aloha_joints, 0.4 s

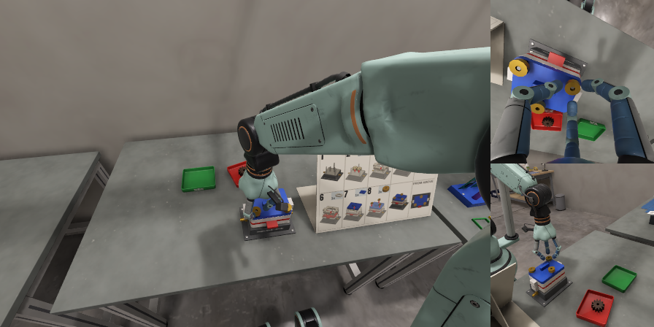R joints -12 -1 118 -3 53 -63, 348 75 141, -1 0 -100, 24 97 0, 35, tips 0 -26 146, 22 12 146, -22 13 146. Torso joints 187. Base. Camera 56 188 619, 69 -19 -70, -27 -96 0
[-0.211, -0.017, 2.068, -0.046, 0.917, -1.094, 0.25, 0.000, -0.026, 0.146, 0.022, 0.012, 0.146, -0.022, 0.013, 0.146, 0.187, 0.000, 0.000, 0.000]

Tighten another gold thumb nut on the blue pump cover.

[-0.215, -0.012, 2.072, -0.056, 0.909, -2.020, 0.25, 0.000, -0.026, 0.146, 0.022, 0.012, 0.146, -0.022, 0.012, 0.146, 0.187, 0.000, 0.000, 0.000]
